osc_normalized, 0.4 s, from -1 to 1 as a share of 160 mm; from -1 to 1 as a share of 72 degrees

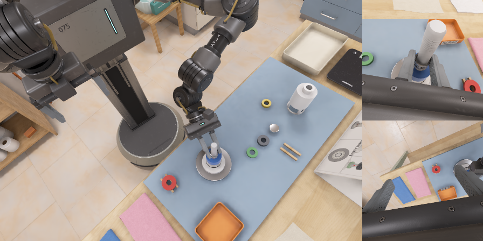R 441 -124 430, 0 0 -100, 0 100 0, 110. L 654 108 148, 83 -15 -54, -18 -98 0, 26. Base. Camera 831 -43 840, -44 17 -88, 57 81 -12

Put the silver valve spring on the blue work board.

[0.000, 0.000, 0.000, 0.000, 0.000, 0.000, -1.00, 0.001, 0.001, 0.148, 0.000, 0.000, 0.000, 0.57, 0.000, 0.000, 0.000]
